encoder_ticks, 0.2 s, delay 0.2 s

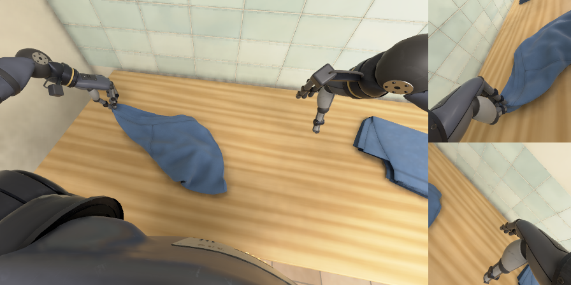R joints 85 48 -72 124 -116 82 -125, 490 -120 1041, 0 0 -100, 94 34 0, 96, tips 15 -12 123, 21 106 124, 4 106 125, -13 107 122, -28 104 102. L joints -20 86 10 86 117 -56 -57, 455 522 904, 0 0 -100, -77 64 0, 0, tips 17 -37 123, 22 -50 126, 5 -46 125, -12 -47 122, -28 -49 109. Torso joints 678. Base. Head 17 57. Camera 117 21 1376, 52 16 -84, 30 -96 0
3012,2592,1225,3459,733,2982,624,96,15,-12,123,21,106,124,4,106,125,-13,107,122,-28,104,102,1825,3023,2166,3027,3378,1407,1404,0,17,-37,123,22,-50,126,5,-46,125,-12,-47,122,-28,-49,109,678,0,0,2048,2243,2700

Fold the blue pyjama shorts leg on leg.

3014,2592,1221,3458,733,2980,625,96,15,-12,123,21,106,124,4,106,125,-13,107,122,-28,104,102,1804,3020,2204,3031,3369,1393,1415,0,20,-71,105,18,-27,114,5,-36,119,-12,-47,122,-28,-50,109,671,0,0,2048,2243,2699
